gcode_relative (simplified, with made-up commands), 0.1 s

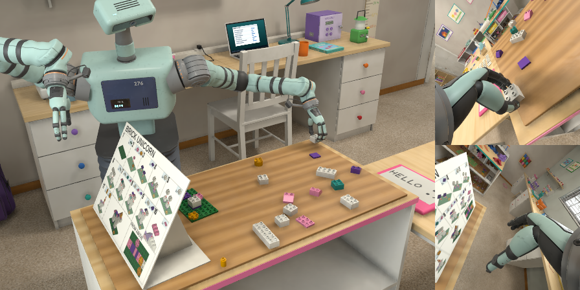R 515 -152 332, 3 0 -100, 100 0 3, 81, tips 13 -10 103, 18 89 104, 3 89 105. L 146 699 42, 3 1 -100, -93 -36 -3, 28, tips 13 -20 104, 20 -60 106, 6 -61 105. Base. Camera 1622 111 797, -89 12 -45, 15 99 -4

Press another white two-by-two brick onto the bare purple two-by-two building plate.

T2 G91 G1 X-0.1 Y-0.1 Z8.4 A0.0 B0.0 C0.0 S13.2
